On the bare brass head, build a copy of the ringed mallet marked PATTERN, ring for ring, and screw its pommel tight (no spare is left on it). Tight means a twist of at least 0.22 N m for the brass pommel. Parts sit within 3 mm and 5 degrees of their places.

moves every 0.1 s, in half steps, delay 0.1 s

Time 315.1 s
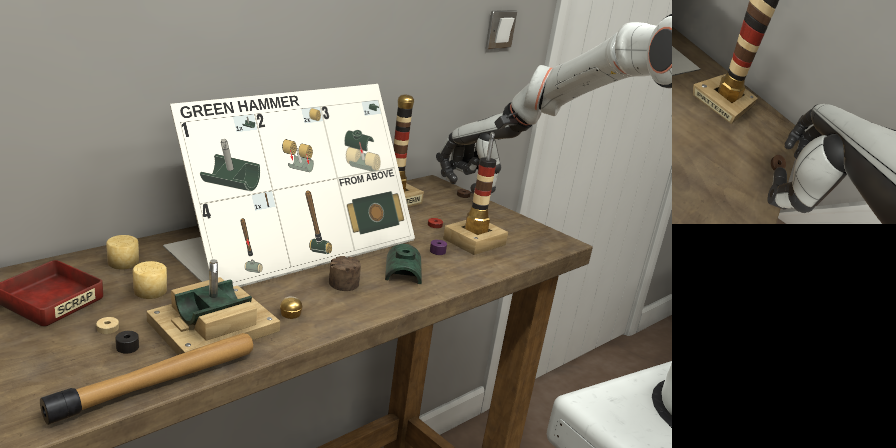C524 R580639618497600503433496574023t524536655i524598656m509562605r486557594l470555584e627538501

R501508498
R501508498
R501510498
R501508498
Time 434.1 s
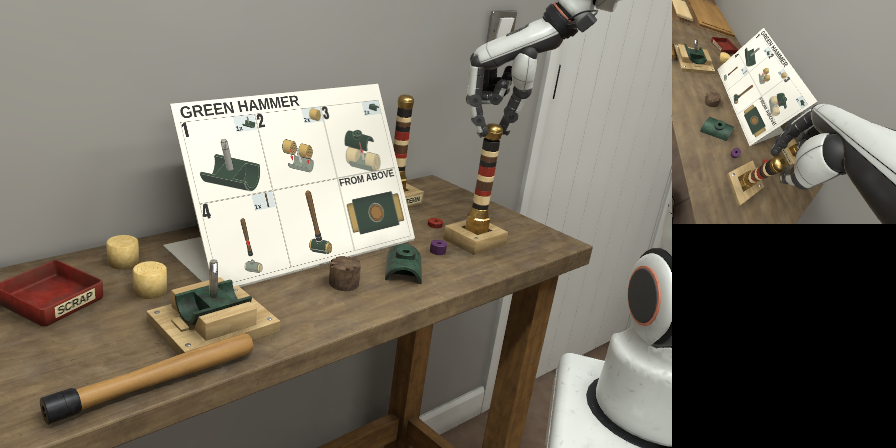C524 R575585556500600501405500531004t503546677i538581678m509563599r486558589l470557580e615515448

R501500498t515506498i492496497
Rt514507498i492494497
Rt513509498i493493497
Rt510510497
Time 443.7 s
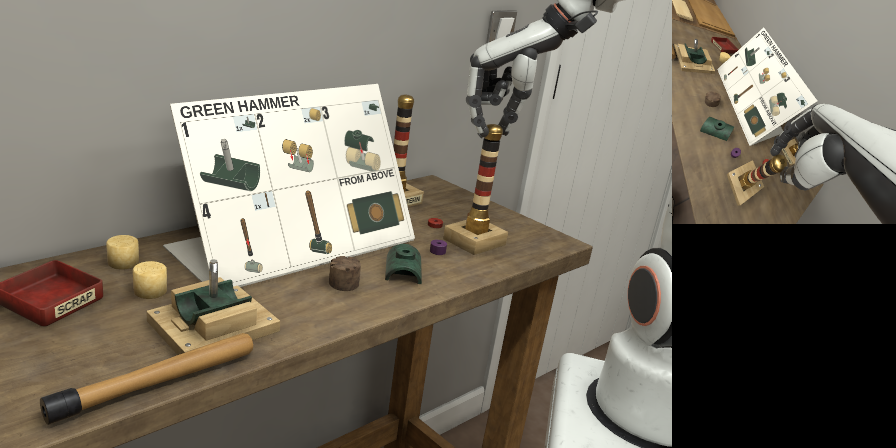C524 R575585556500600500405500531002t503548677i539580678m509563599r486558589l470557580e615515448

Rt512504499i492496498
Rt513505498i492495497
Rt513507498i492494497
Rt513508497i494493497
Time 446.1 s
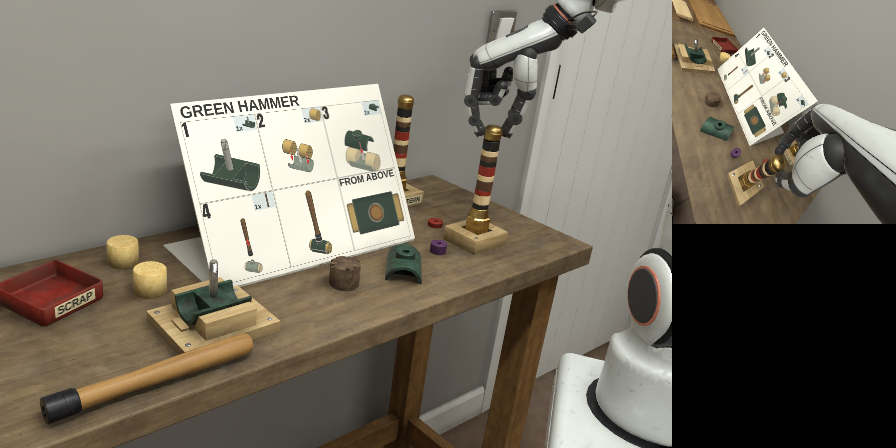C524 R575585556500600500405500531013t513541677i529586678m509563599r486558589l470557580e615515448

Rt505500500i496502500
Rt503498499i499504500
Rt501496500i499506500
Rt498497500i503504500
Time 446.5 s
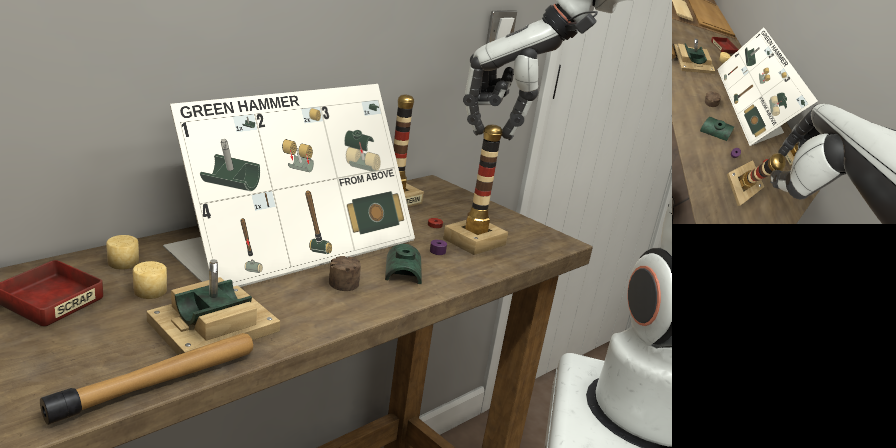C524 R575585556500600500405500531017t520538677i522589678m509563599r486558589l470557580e615515448

Rt490500500i510500500
Rt483506500i516494500
Rt482510500i516491500
Rt490510500i510491500
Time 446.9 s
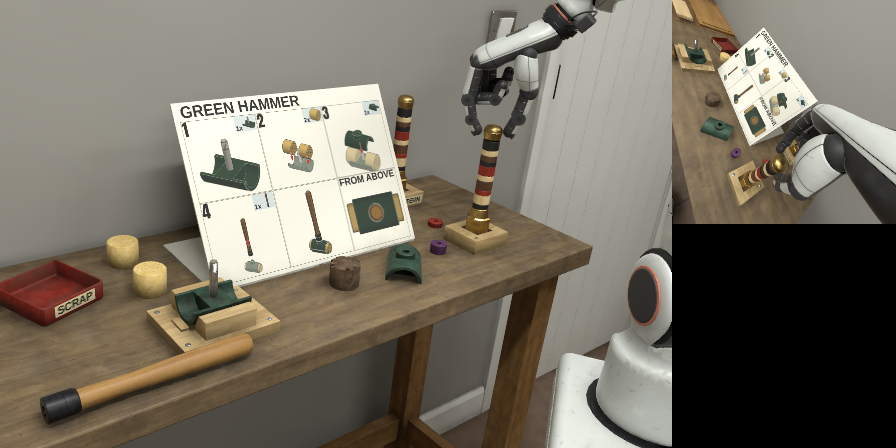C524 R575585556500600500405500531018t509537677i534590678m509563599r486558589l470557580e615515448

Rt500510499i501491499
Rt507510499i495490498
Rt508510499i493490497
Rt509506500i495493498
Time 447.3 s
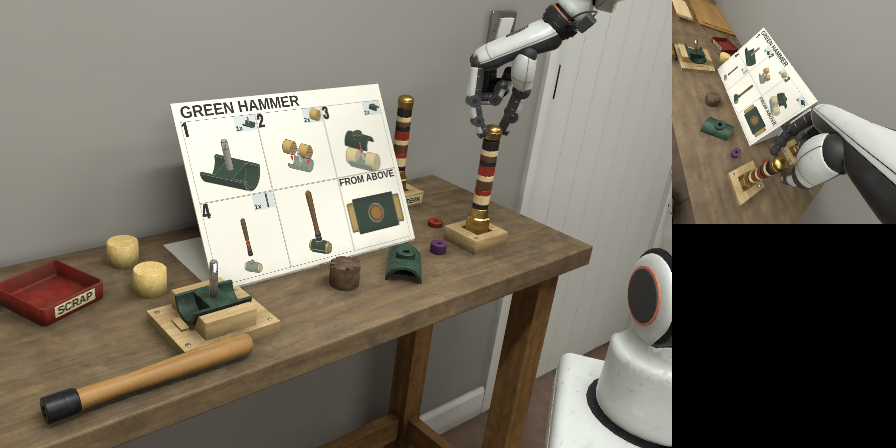C524 R575585556500600501405500531002t501548676i541580678m509563599r486558589l470557580e615515448

Rt510505500i495494498
Rt511504500i494495498
Rt512505499i493495497
Rt513505498i492495497
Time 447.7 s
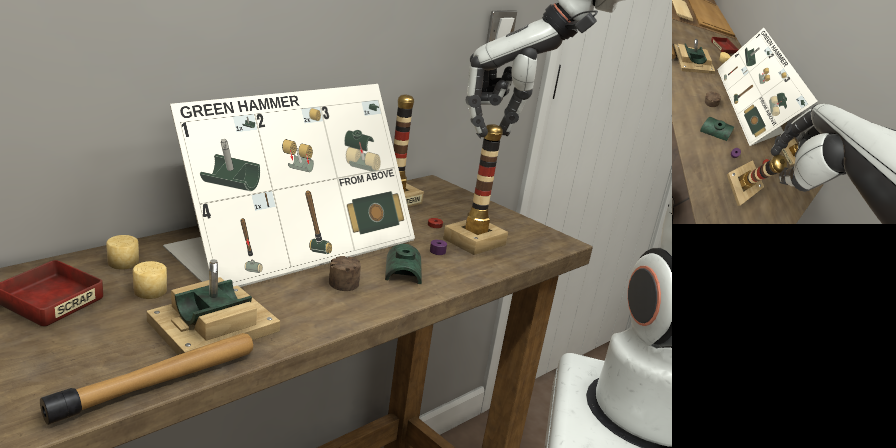C524 R575585556500600501405500531005t504546677i538581678m509563599r486558589l470557580e615515448

R501500498t513506498i491495497
Rt513508498i492494497
Rt512509498i494493497
Ri496492497
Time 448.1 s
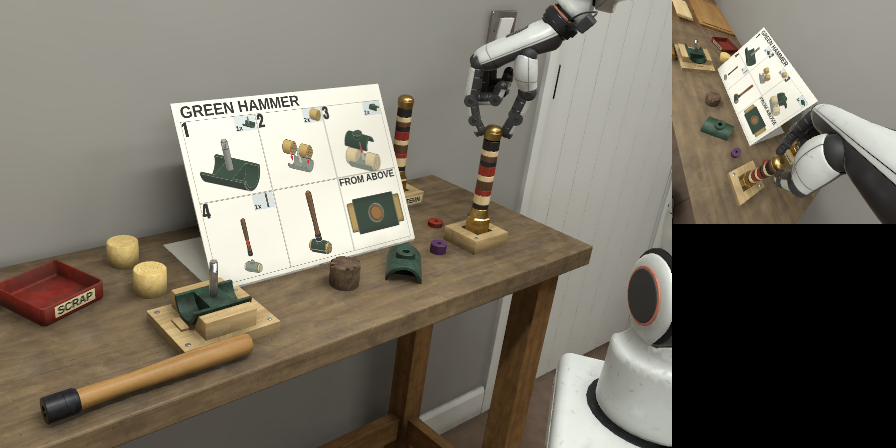C524 R575585556500600500405500531013t515540677i527587678m509563599r486558589l470557580e615515448

Rt503498499i497502500
Rt501495499i499505500
Rt499496500i501505500
Rt492499500i507502500
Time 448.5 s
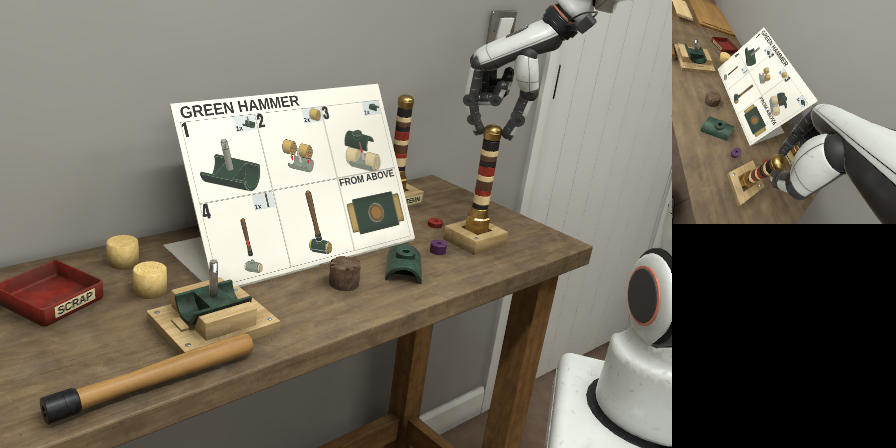C524 R575585556500600500405500531018t521537677i522590678m509563599r486558589l470557580e615515448

Rt485504500i514497500
Rt482509500i517492500
Rt487510500i513490500
Rt495509500i504491499
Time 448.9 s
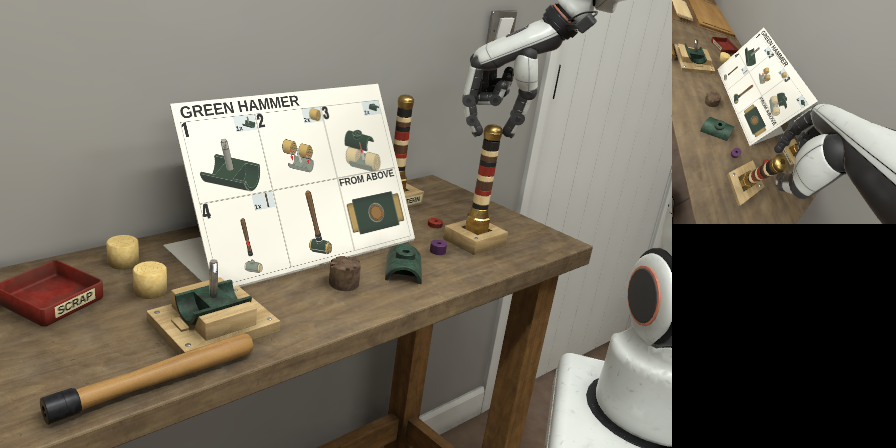C524 R575585556500600500405500531015t505539677i537588678m509563599r486558589l470557580e615515448

Rt504510499i497491498
Rt508510499i493490497
Rt509506500i495493499
Rt509504500i496495498
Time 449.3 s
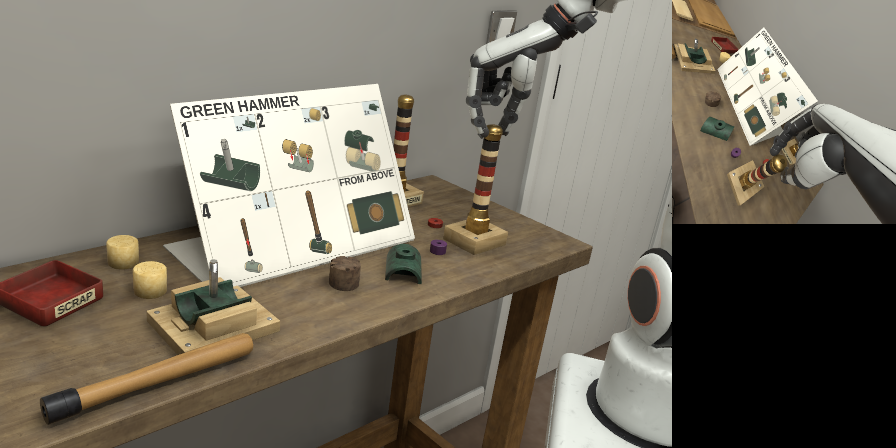C524 R575585556500600500405500531000t502549676i540579677m509563599r486558589l470557580e615515448

Rt510504500i495495498
Rt511504499i494496497
Rt512504498i492496497
Rt513505498i491496497
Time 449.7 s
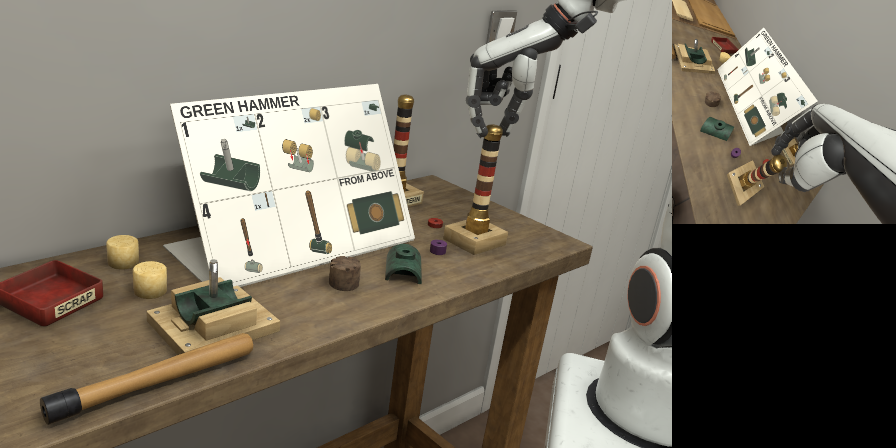C524 R575585556500600500405500531005t505546677i537582678m509563599r486558589l470557580e615515448

Rt514506498i492495497
Rt513508498i493493498
Rt511510498i495492498
Rt505500500i497501500
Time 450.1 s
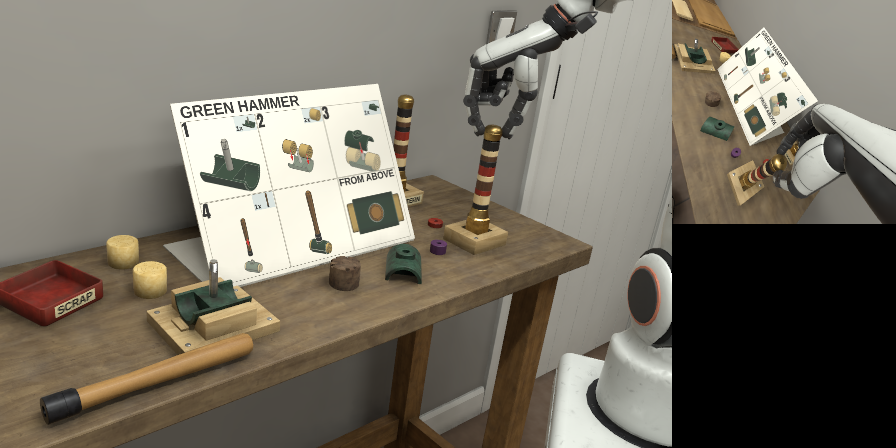C524 R575585556500600500405500531014t516540677i526587678m509563599r486558589l470557580e615515448

Rt502497500i499504500
Rt501496500i500505500
Rt496497500i504503500
Rt488501500i512499500
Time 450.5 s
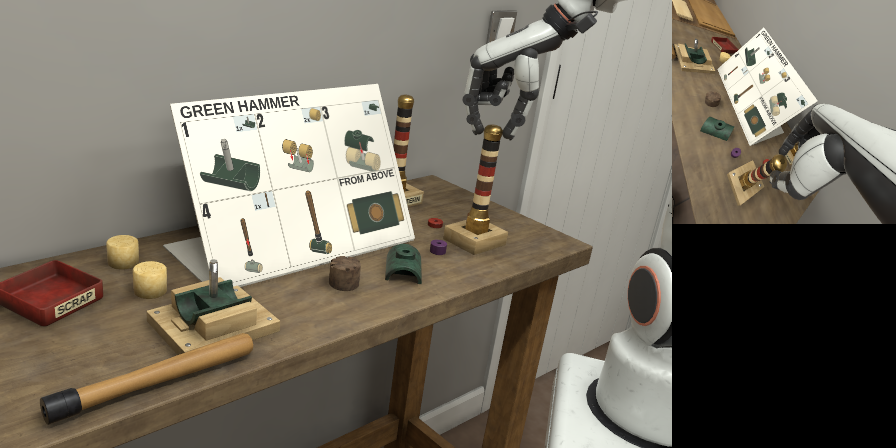C524 R575585556500600500405500531019t521537677i522591678m509563599r486558589l470557580e615515448

Rt482507500i517494500
Rt483510500i515491500
Rt491510499i507491499
Rt501510499i499491498
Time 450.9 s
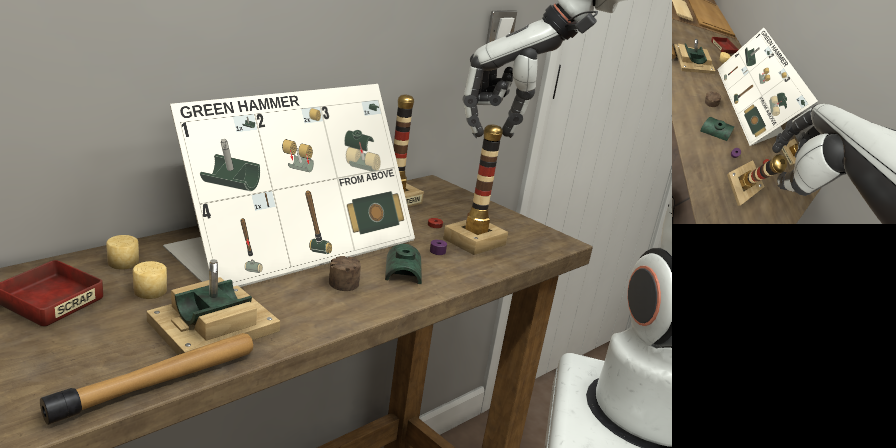C524 R575585556500600500405500531012t502541677i541587678m509563599r486558589l470557580e615515448

Rt508510499i495490498
Rt508509499i494491498
Rt509505500i495494498
Rt510504500i495495498
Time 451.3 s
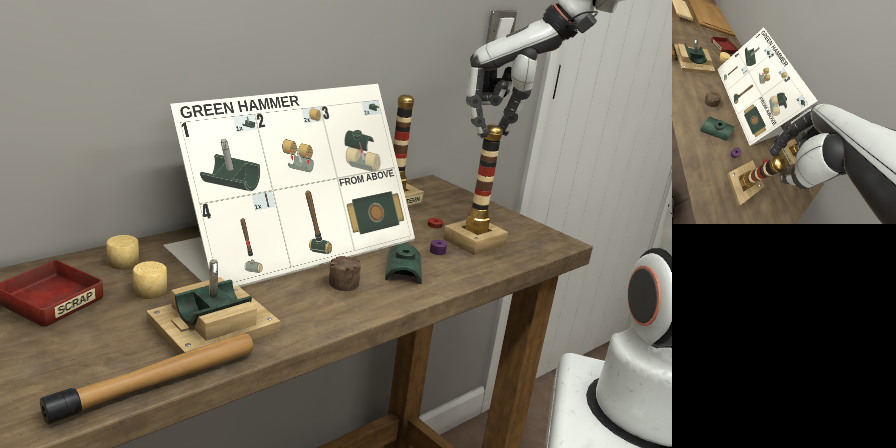C524 R575585556500600500405500531001t502549676i540579678m509563599r486558589l470557580e615515448

Rt511504500i494496498
Rt513504499i493496497
Rt514505498i492496497
Rt515506498i492495497
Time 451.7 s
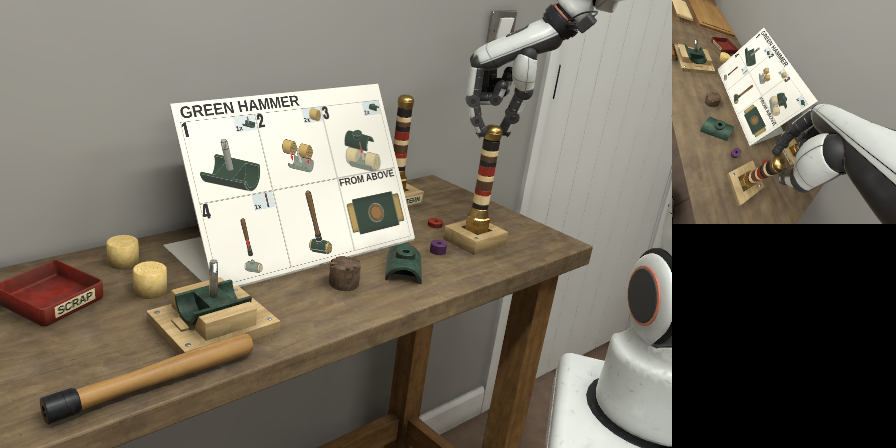C524 R575585556500600500405500531007t505544677i535583678m509563599r486558589l470557580e615515448

Rt513508498i492493498
Rt512509498i494492498
hold
Rt503498500i498503500
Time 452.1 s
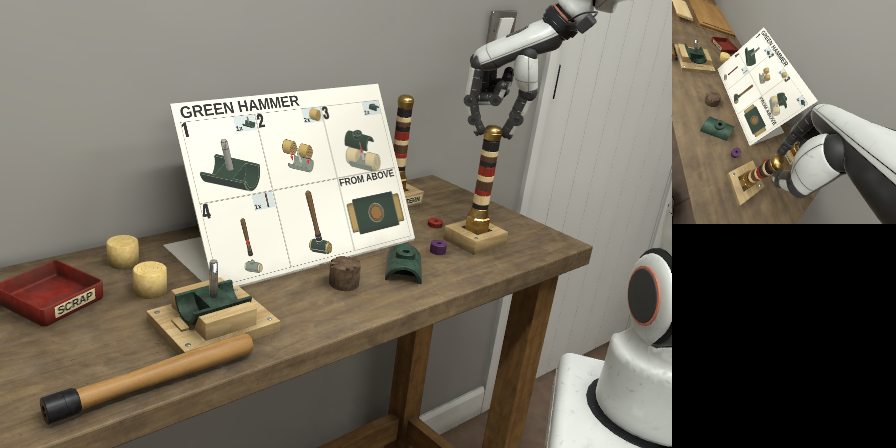C524 R575585556500600500405500531014t518540677i524588678m509563599r486558589l470557580e615515448

Rt501495500i499505500
R499500497t498496500i501505500
Rt491499500i508502500
Rt484505500i515496500
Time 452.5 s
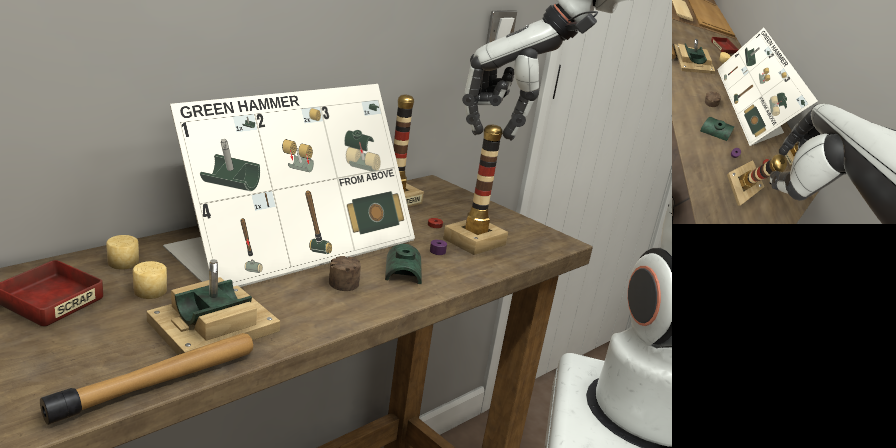C524 R575585556500600500405500531020t520536677i523592678m509563599r486558589l470557580e615515448

Rt482510499i517491499
Rt488510499i511490499
Rt498509499i503491499
Rt505510500i496491499
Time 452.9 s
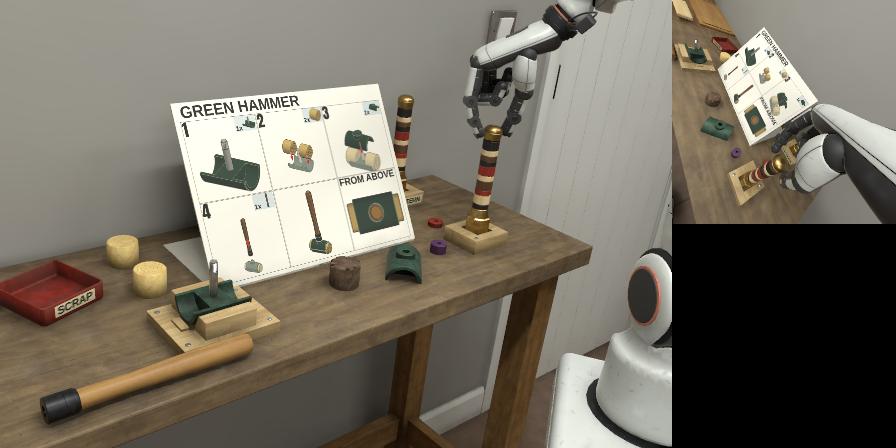C524 R575585556500600500405500531008t500544677i542584678m509563599r486558589l470557580e615515448

Rt509510500i494490498
Rt509506500i495493498
Rt510505500i495494498
Rt511505499i494495497
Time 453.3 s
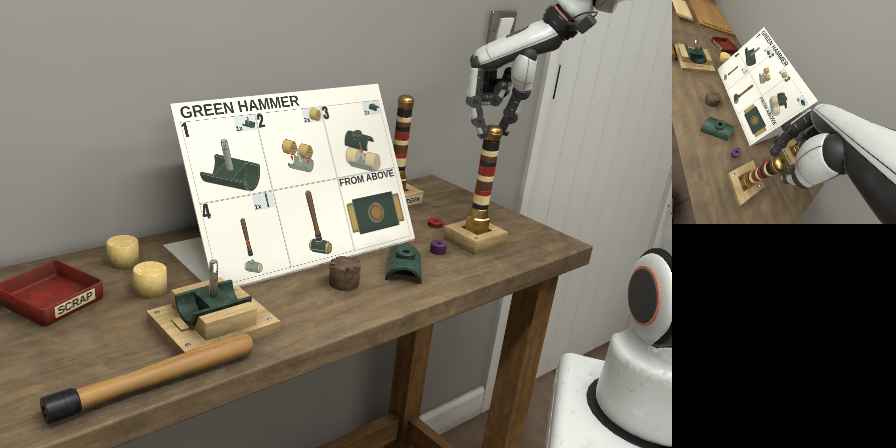C524 R575585556500600501405500531002t501548677i540580678m509563599r486558589l470557580e615515448

Rt512505499i493495497
Rt513505498i492495497
Rt513506498i492495497
Rt513507498i492494497
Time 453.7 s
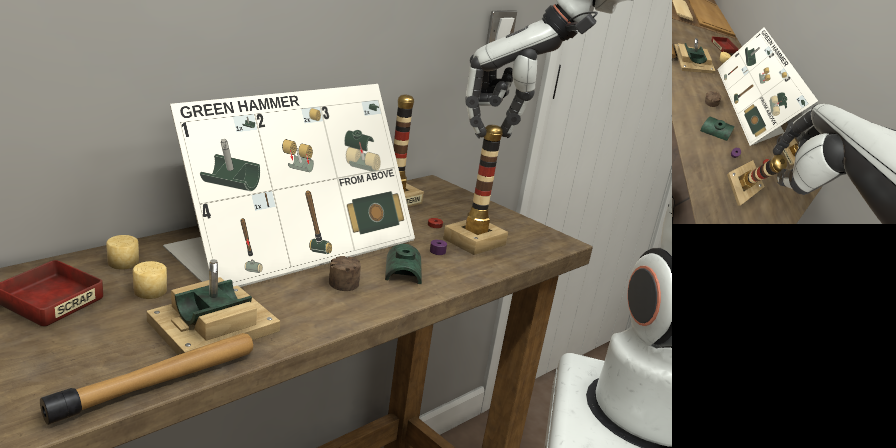C524 R575585556500600500405500531009t509543677i534584678m509563599r486558589l470557580e615515448

Rt511509498i493493497
Rt509510498i495492498
Rt504499499i497502500
Rt501496499i499505500
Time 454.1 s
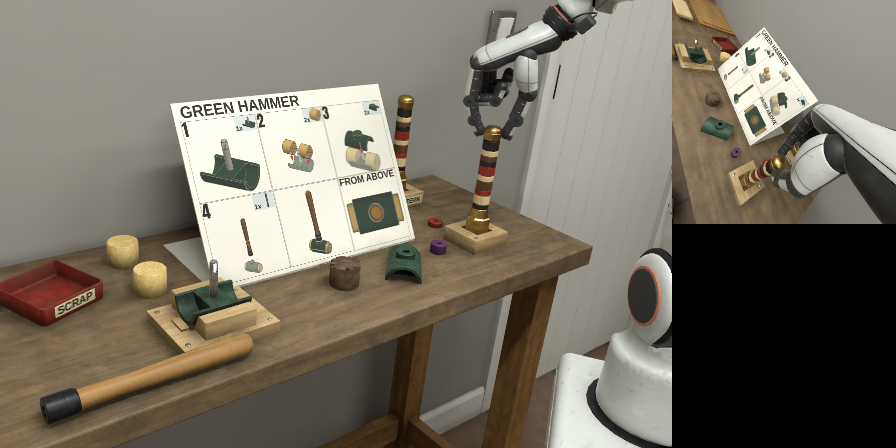C524 R575585556500600500405500531014t519540677i523588678m509563599r486558589l470557580e615515448

Rt500496500
Rt494498500i505503500
Rt487502500i513498500
Rt482508500i518493500
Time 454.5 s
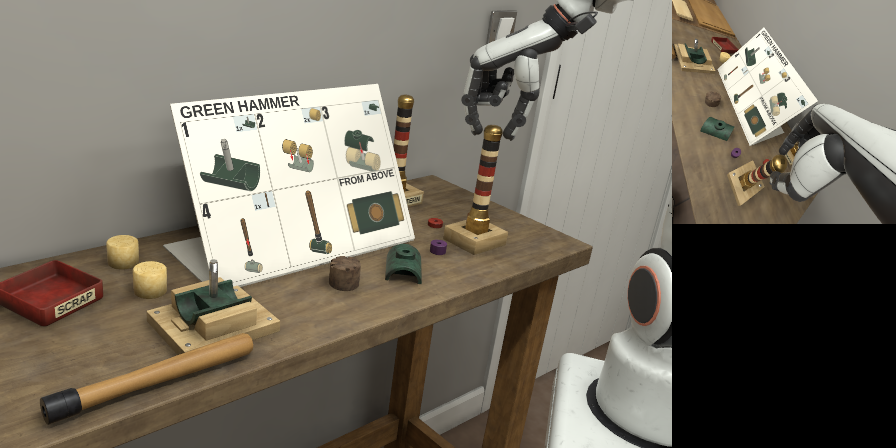C524 R575585556500600500405500531021t519535677i524592678m509563599r486558589l470557580e615515448

Rt485510500i515490500
Rt494510500i506491500
Rt503510500i498491499
Rt508510499i494490497
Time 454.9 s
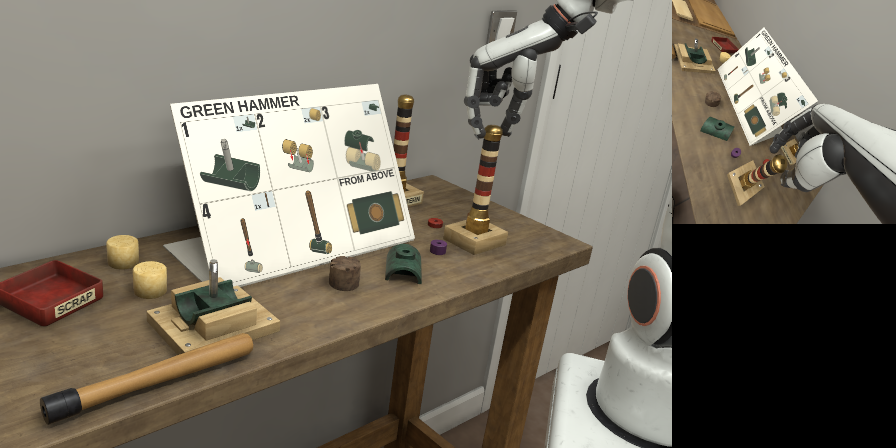C524 R575585556500600500405500531006t500545677i543582678m509563599r486558589l470557580e615515448

Rt509506500i494493498
hold
Rt509504500i494495498
Rt510504499i494496497
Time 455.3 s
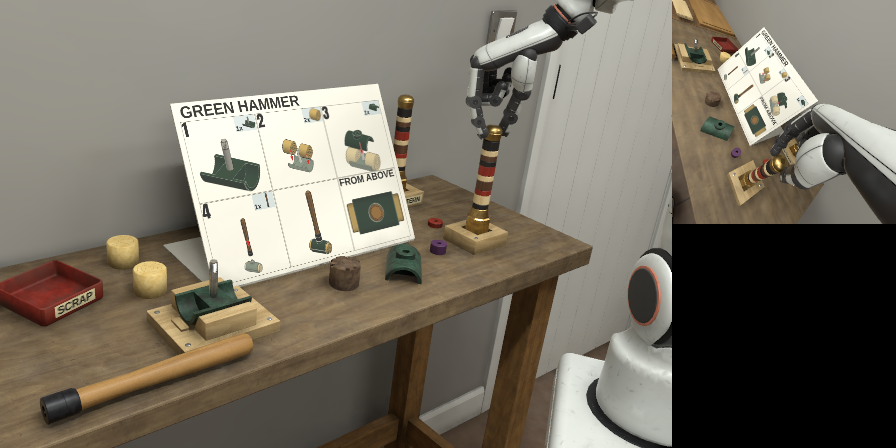C524 R575585556500600501405500531002t503548677i539580678m509563599r486558589l470557580e615515448

Rt512504498i493496497
Rt513505498i492496497
Rt514506498i492495497
Rt513508498i493494497
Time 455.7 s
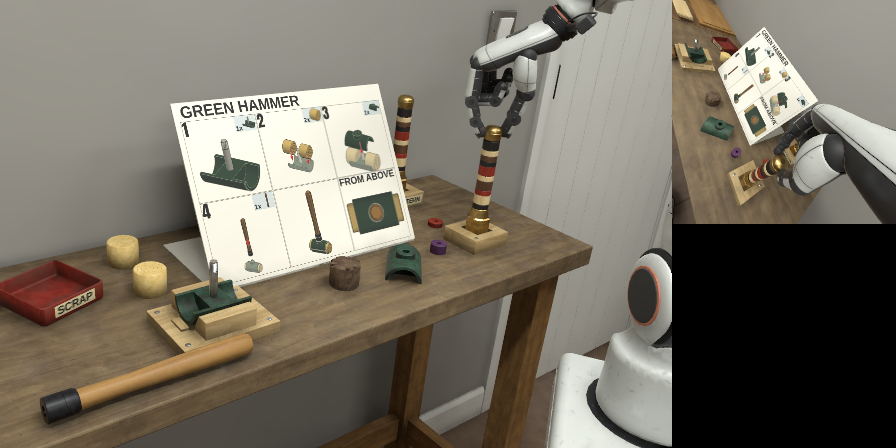C524 R575585556500600500405500531010t509542677i532585678m509563599r486558589l470557580e615515448

Rt511509498i494492498
Rt505499500i496501500
Rt502497500i498503500
Rt501496500i500505500
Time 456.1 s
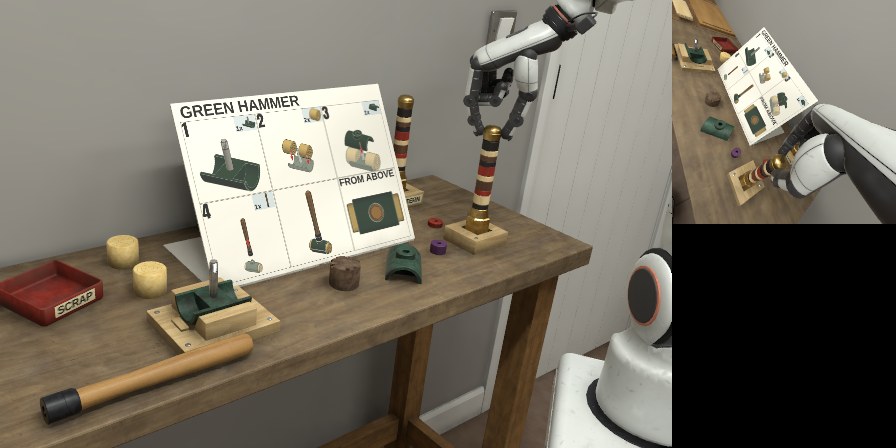C524 R575585556500600500405500531015t520539677i522588678m509563599r486558589l470557580e615515448

Rt497497500i503504500
Rt490500500i510501500
Rt483506500i516495500
Rt483510500i517491500
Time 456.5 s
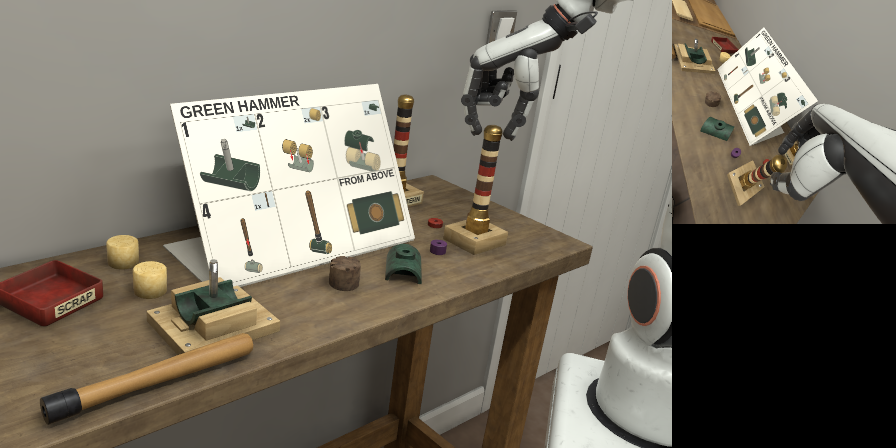C524 R575585556500600500405500531021t516535677i527592678m509563599r486558589l470557580e615515448

Rt490510499i510490499
Rt500510499i501491499
Rt506510499i494490498
Rt508510500i493490498
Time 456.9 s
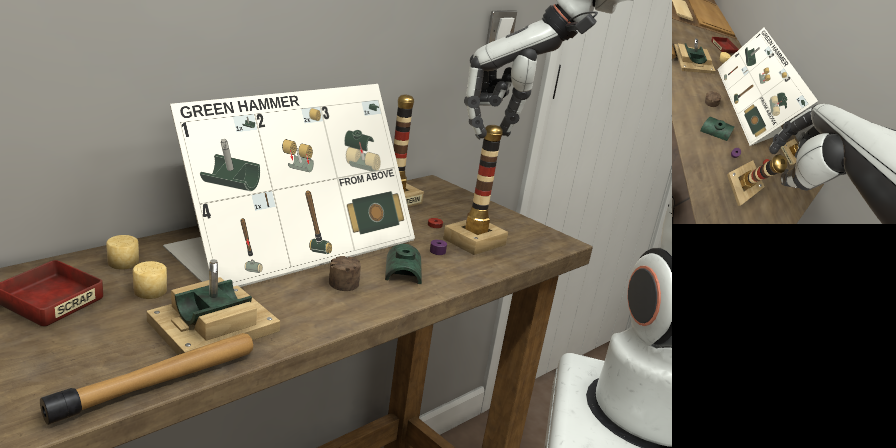C524 R575585556500600500405500531004t500547677i543581677m509563599r486558589l470557580e615515448

Rt509506500i495494498
Rt509505500i495495498
Rt511504499i494496497
Rt512504499i493496497
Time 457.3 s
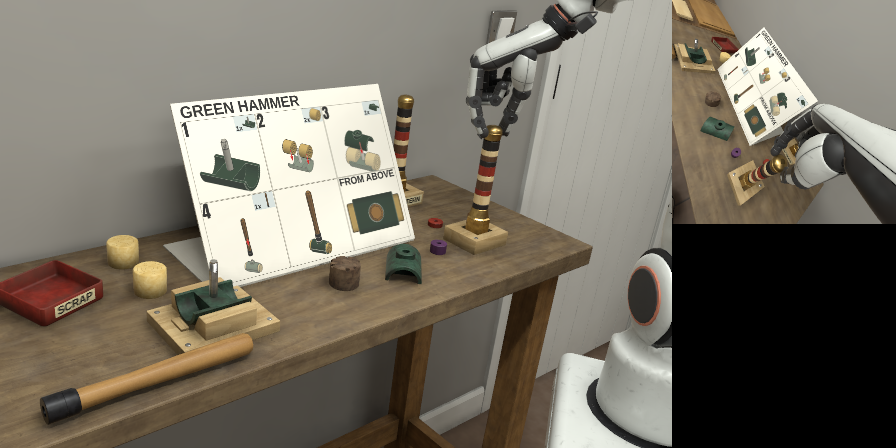C524 R575585556500600501405500531003t503547677i538580678m509563599r486558589l470557580e615515448

Rt513505498i492496497
Rt514506498i492495497
Rt514507498i493493498
Rt513509498i494492498
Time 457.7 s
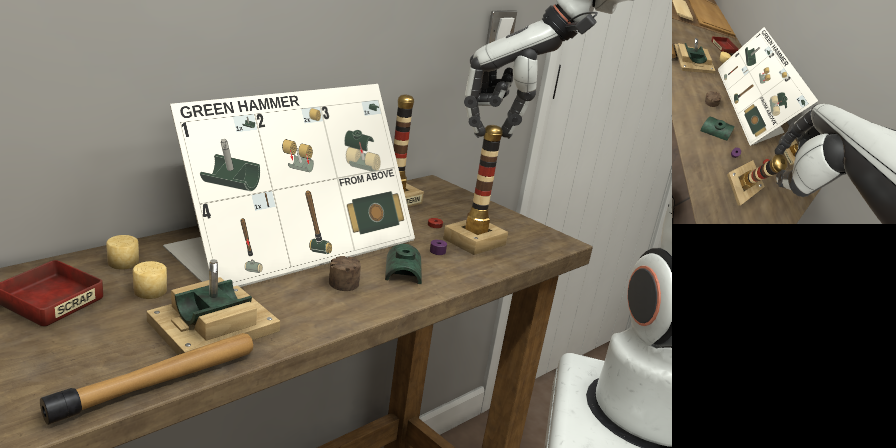C524 R575585556500600500405500531012t510541677i530586678m509563599r486558589l470557580e615515448

Rt510510498
Rt503499500i497502500
Rt501496500i499505500
Rt500496500i501505500
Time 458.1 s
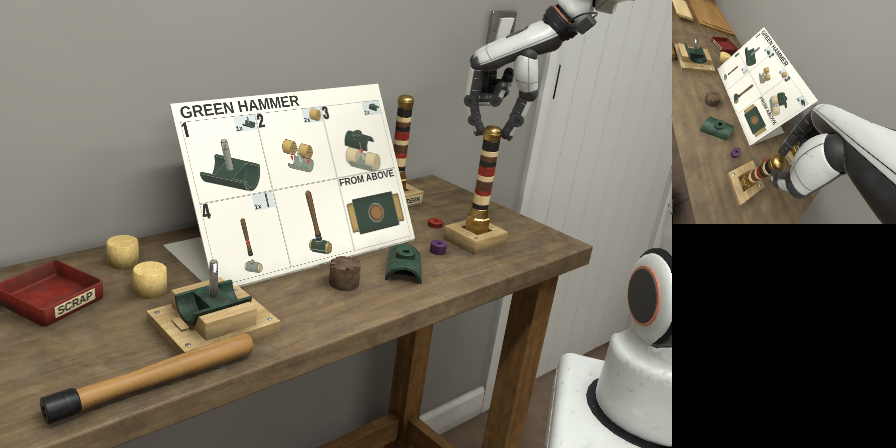C524 R575585556500600501405500531015t520539677i522588678m509563599r486558589l470557580e615515448

Rt493499500i507502500
Rt485504500i514497500
Rt482509499i517492499
Rt487510499i513490499
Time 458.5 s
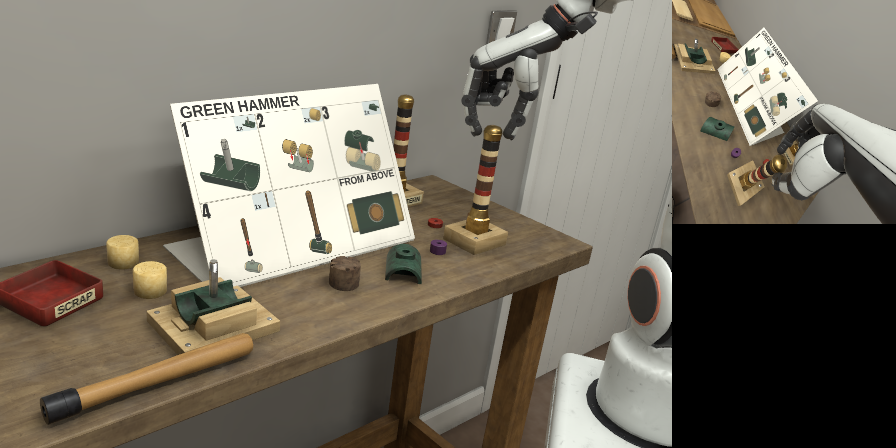C524 R575585556500600500405500531019t512537677i531591678m509563599r486558589l470557580e615515448

Rt496509499i504491499
Rt504509500i497491499
Rt508510500i494490498
Rt509507500i495493498
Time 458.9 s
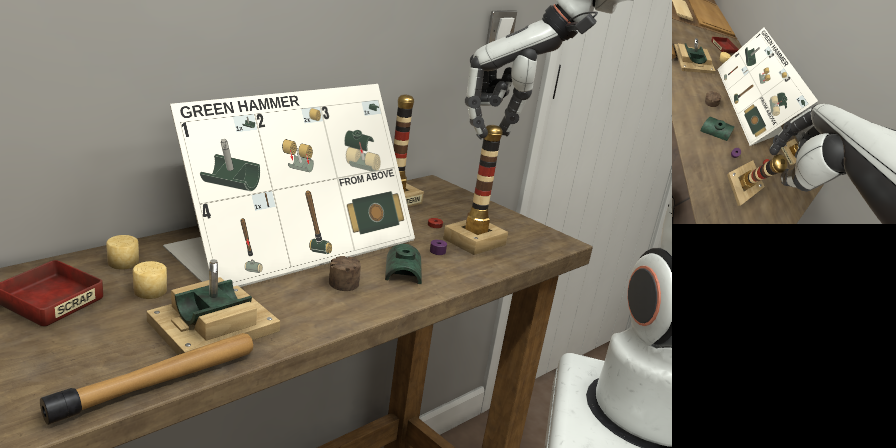C524 R575585556500600500405500531003t501547676i541580677m509563599r486558589l470557580e615515448

Rt509506500i495494498
Rt510505500i494495498
Rt512505499i493495497
Rt513505498i492495497
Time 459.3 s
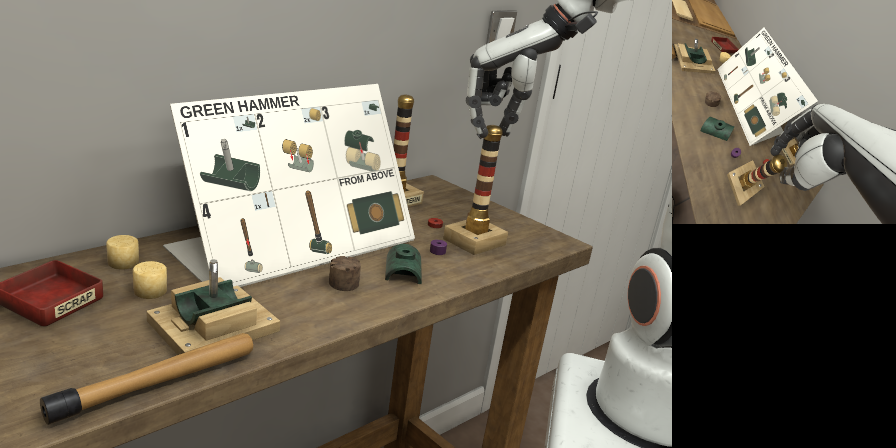C524 R575585556500600501405500531005t503546677i538581678m509563599r486558589l470557580e615515448

Rt514506498i492495497
Rt513507498i492494497
Rt512509498i493493497
Rt510510497i495492497
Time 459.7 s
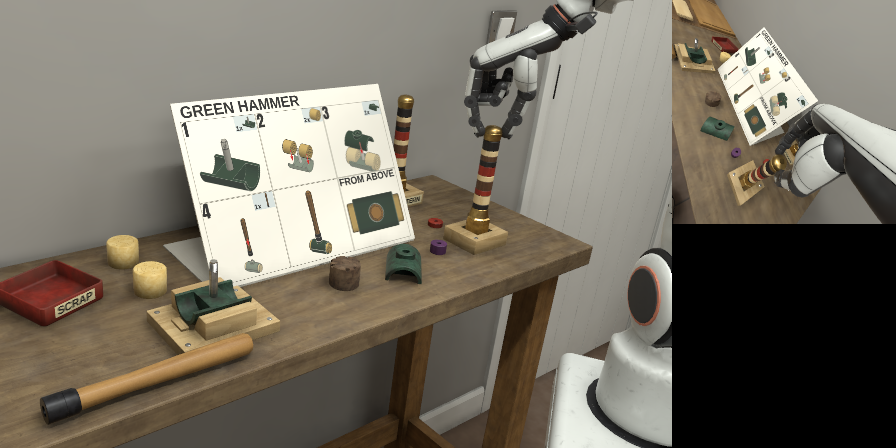C524 R575585556500600500405500531013t514541677i529586678m509563599r486558589l470557580e615515448

Rt504499499i496502500
Rt501497499i498504500
Rt500496500i499505500
Rt496497500i504503500
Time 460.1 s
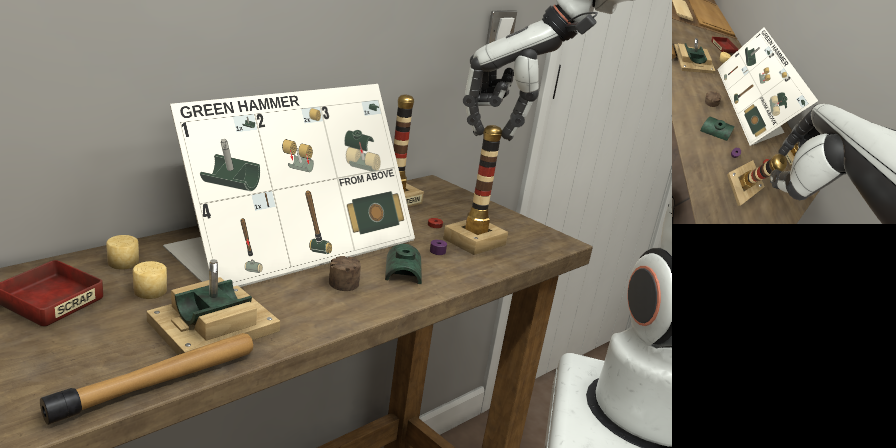C524 R575585556500600500405500531017t520538676i522589678m509563599r486558589l470557580e615515448

Rt488501500i512500500
R500500500t482507500i517494500
Rt484510500i516491500
Rt492510500i508491500
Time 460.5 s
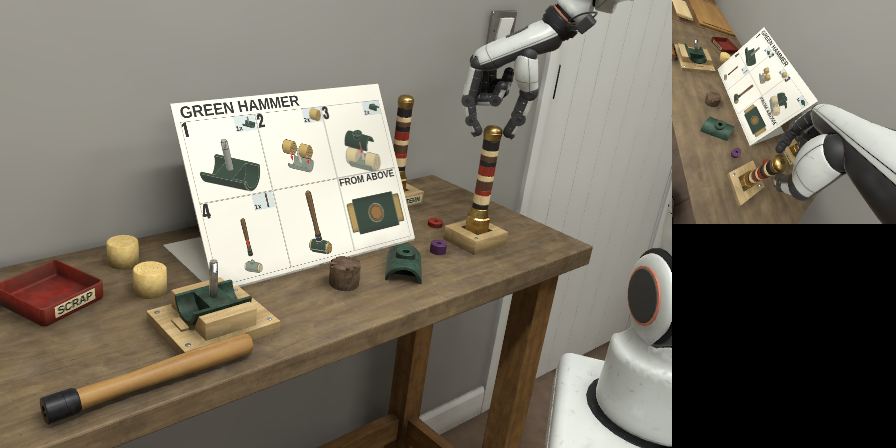C524 R575585556500600500405500531017t508538677i535590678m509563599r486558589l470557580e615515448

Rt501510500i499491499
Rt507510500i494490498
Rt508509499i494490497
Rt509505500i496494498
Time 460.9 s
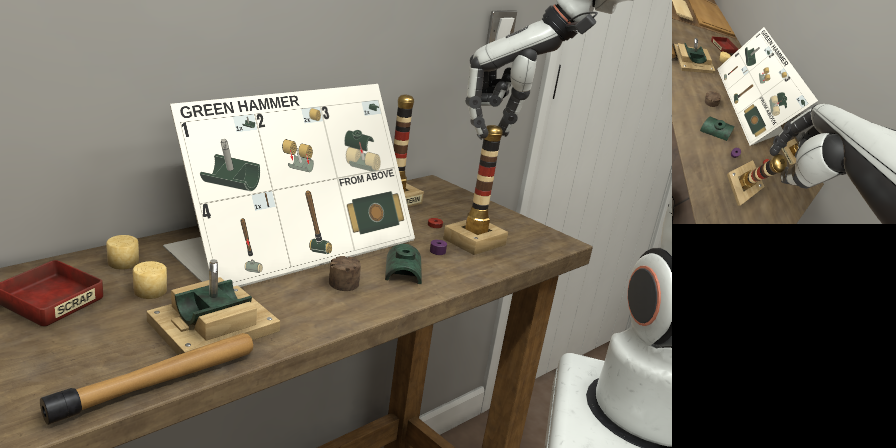C524 R575585556500600500405500531001t501549677i541579678m509563599r486558589l470557580e615515448

Rt510504500i495495498
Rt511503499i494496497
Rt512504499i492496497
Rt513504498i492496497
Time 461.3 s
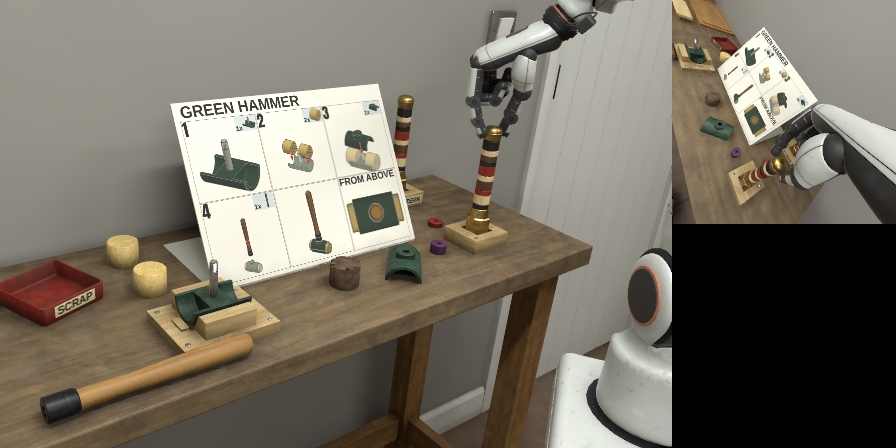C524 R575585556500600500405500531004t505546677i538581678m509563599r486558589l470557580e615515448

Rt513506498i491495497
Rt513507498i492494498
Rt511509498i494492498
Rt509510498i497492498
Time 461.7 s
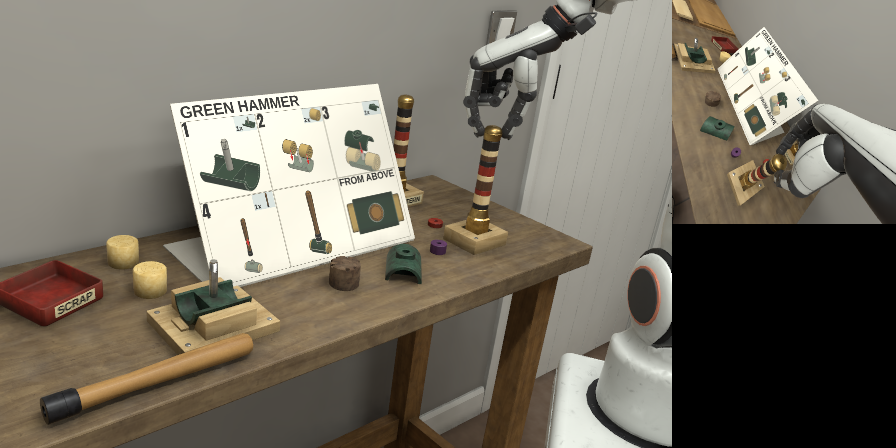C524 R575586556500600500405500531013t515540677i526587678m509563599r486558589l470557580e615515448

Rt503498500i498503500
Rt501495500i499505500
Rt498496499i502505499
Rt491499500i508501500
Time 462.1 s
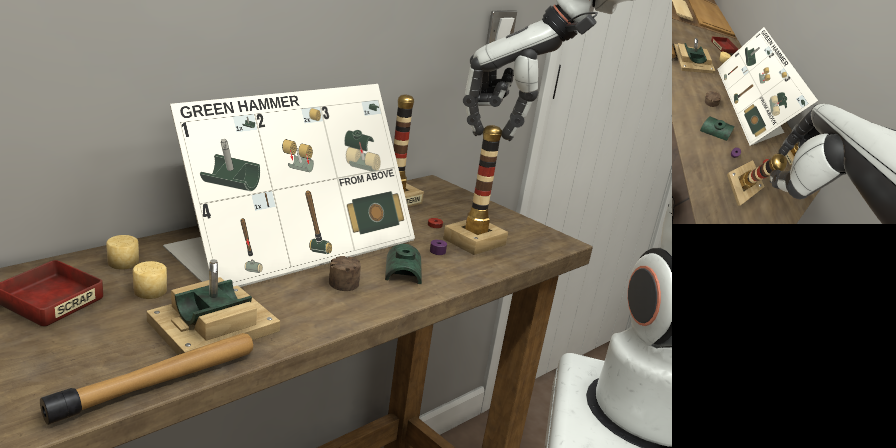C524 R575585556500600500405500531018t520537677i522590678m509563599r486558589l470557580e615515448

Rt484505500i515496500
Rt482509500i517491500
Rt488510500i511491500
Rt498510499i503491499
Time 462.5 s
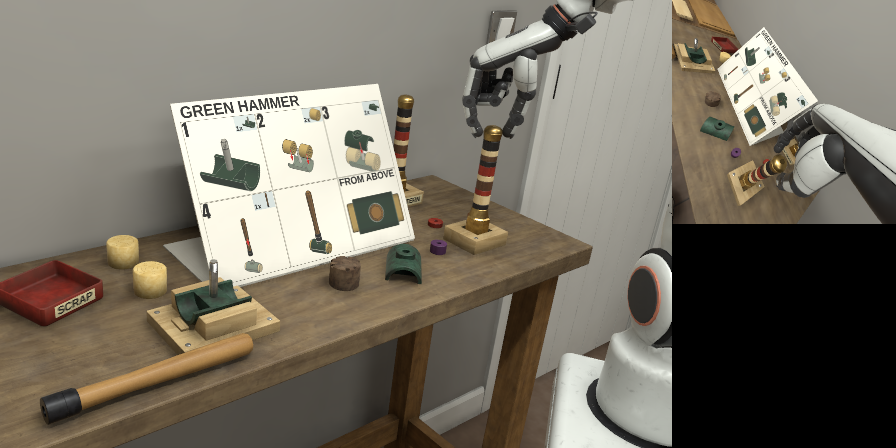C524 R575585556500600500405500531014t504540677i538588678m509563599r486558589l470557580e615515448

Rt506510499i496490498
Rt509510499i494490497
Rt509506500i495493498
Rt509505500i495495498
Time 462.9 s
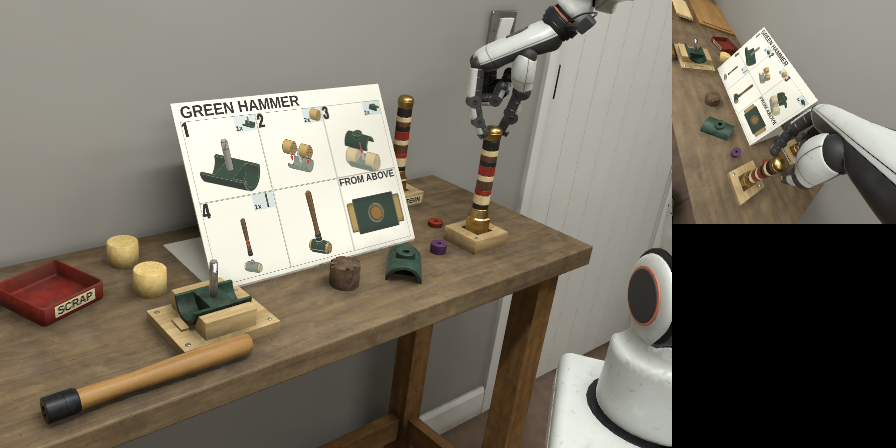C524 R575585556500600501405500531001t501548677i541579678m509563599r486558589l470557580e615515448

Rt510504500i494495498
Rt512504499i493496497
Rt513504498i492496497
Rt515505498i492495497
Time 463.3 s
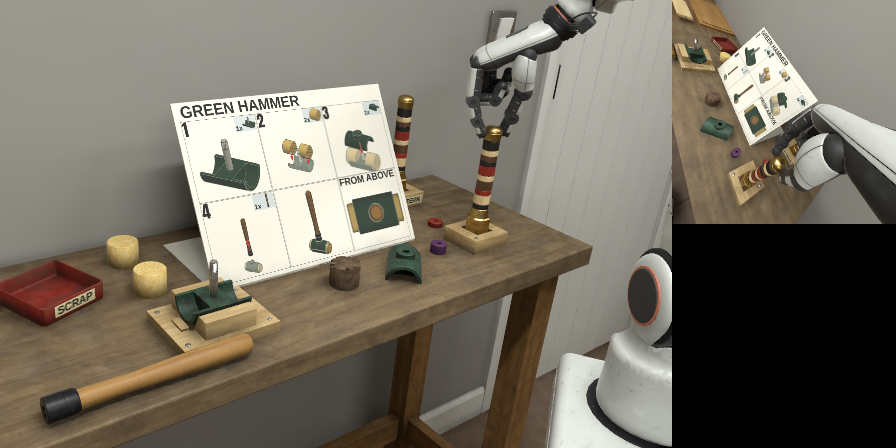C524 R575585556500600501405500531006t505545677i536582678m509563599r486558589l470557580e615515448

Rt514507498i492494497
Rt513509498i493493497
Rt510510498i495492498
Rt504499499i497502500
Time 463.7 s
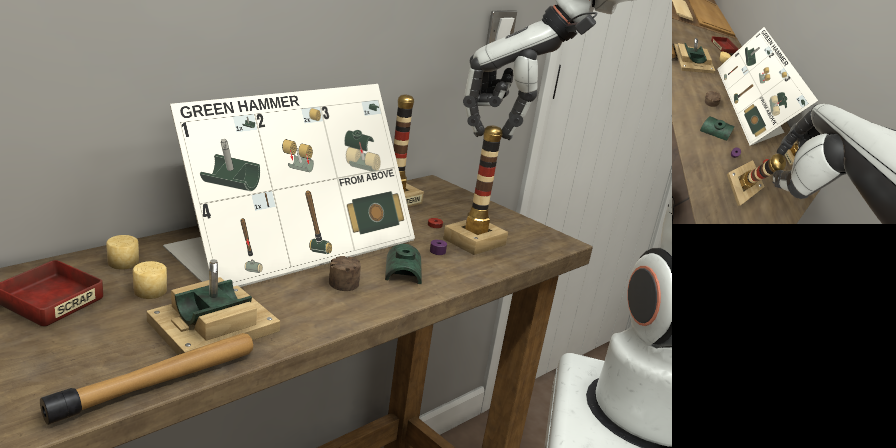C524 R575586556500600500405500531014t517540677i525587678m509563599r486558589l470557580e615515448

Rt501496499i499505500
Rt500496500i500505500
Rt495498500i506503500
Rt487503500i513498500
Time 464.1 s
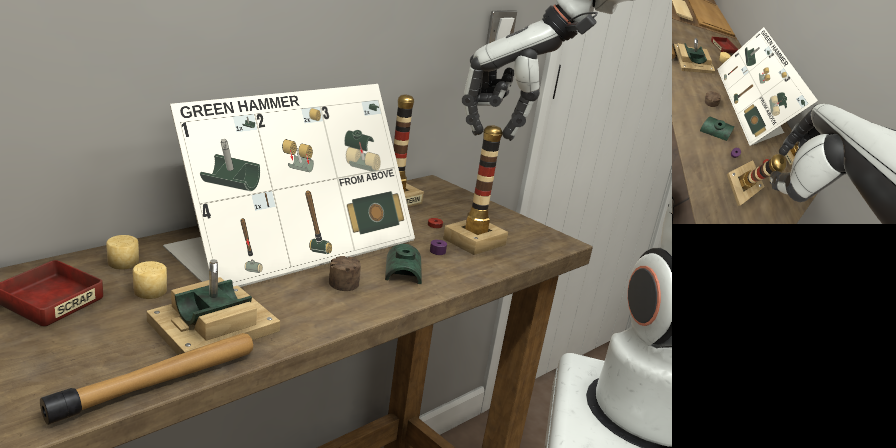C524 R575585556500600500405500531020t520536676i522591678m509563599r486558589l470557580e615515448

Rt482508500i517493500
Rt484510500i514490500
Rt494510500i506491500
Rt503510500i498491499
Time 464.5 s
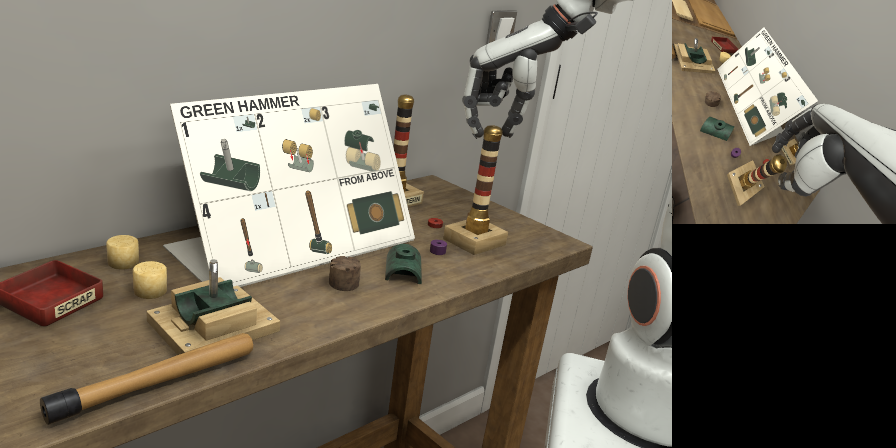C524 R575585556500600500405500531011t501542677i541586678m509563599r486558589l470557580e615515448

Rt508510500i494490498
Rt509506500i494492498
Rt509505500i495494498
Rt510505499i494494497
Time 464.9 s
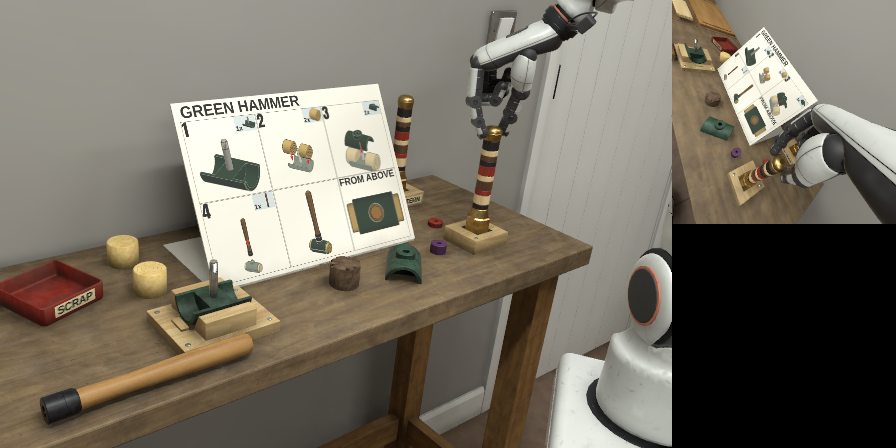C524 R575585556500600500405500531002t501548677i540580678m509563599r486558589l470557580e615515448

Rt511505499i494495497
Rt512505499i493495497
Rt513505498i492495497
Rt513506498i491494497
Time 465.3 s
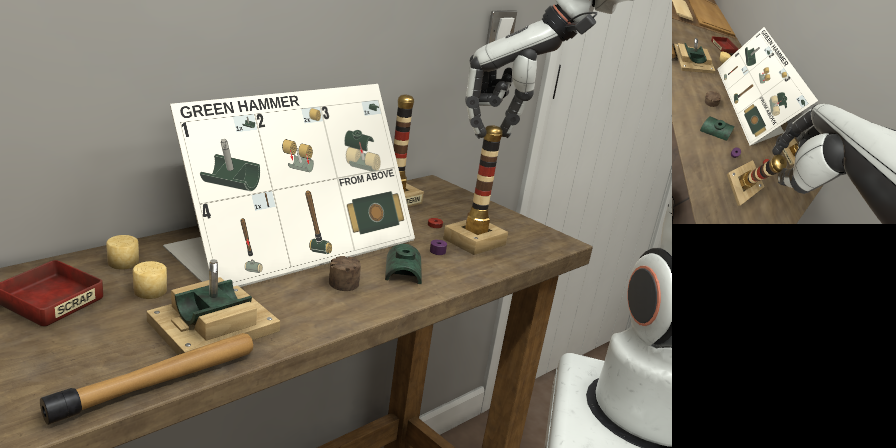C524 R575585556500600501405500531008t507544677i535584678m509563599r486558589l470557580e615515448

Rt512508497i492493497
Rt511509497i495492497
Rt505500500i497501500
Rt502498500i499504500
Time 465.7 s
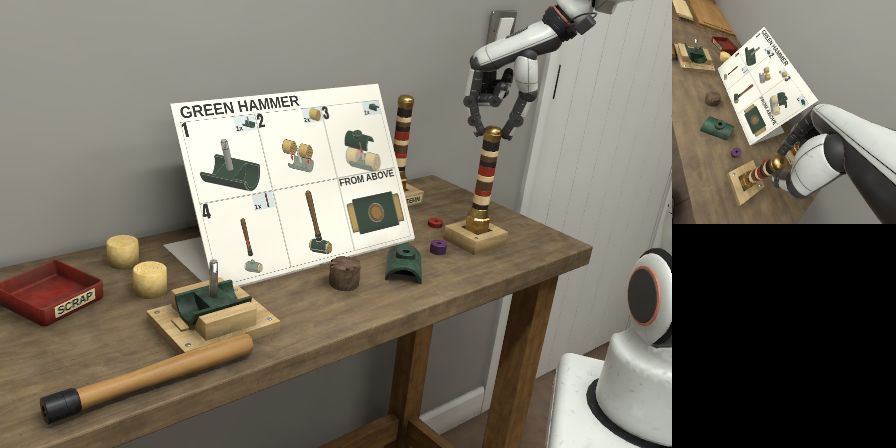C524 R575586556500600500405500531014t519539677i524587678m509563599r486558589l470557580e615515448

Rt500496500i499505500
Rt497497500i503504500
Rt490500500i510500500
Rt483506500i516495500
